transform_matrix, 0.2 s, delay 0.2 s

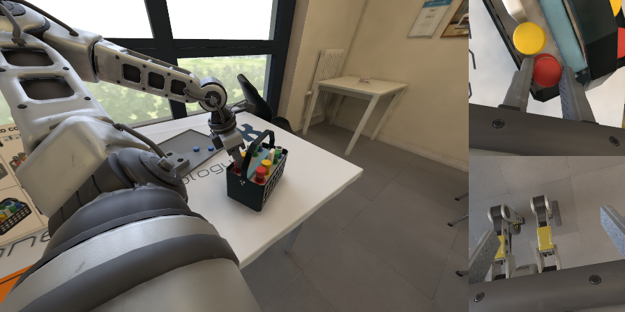R 351 -199 1047, 0 0 -100, 0 -100 0, 110. L 297 389 903, 31 -6 -95, -21 -98 -1, 29. Base. Head 58 36. Camera 86 74 1191, 43 69 -59, 85 -53 0
right matrix: 1.000 0.000 0.000 0.351 0.000 -1.000 0.001 -0.199 0.000 -0.001 -1.000 1.047; gripper: 0.110
left matrix: 0.927 -0.215 0.308 0.297 -0.206 -0.977 -0.062 0.389 0.314 -0.006 -0.949 0.903; gripper: 0.029
base: 0.000 0.000 0.000
head: 1.012 0.627

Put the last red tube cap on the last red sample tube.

right matrix: 1.000 0.000 0.000 0.351 0.000 -1.000 0.000 -0.198 0.000 0.000 -1.000 1.047
left matrix: 0.930 -0.214 0.298 0.296 -0.205 -0.977 -0.063 0.388 0.305 -0.002 -0.952 0.909; gripper: 0.000
head: 1.010 0.627
